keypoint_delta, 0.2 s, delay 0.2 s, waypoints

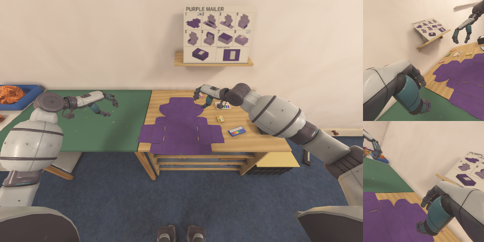R 112 520 591, -31 92 25, -55 -39 74, 43, tips 21 25 153, 30 89 155, 6 89 155. L -405 512 519, 28 93 25, -50 36 -79, 44, tips 22 -25 153, 30 -89 155, 6 -89 155. Base. Head 0 50. Camera 1544, 0 77 64, 100 0 0

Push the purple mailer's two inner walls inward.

R554567502468486526482490487t500506499i500490499m500492500 L538556523527487527516492488t500494499i500510499m500508500 B500500500 E501500
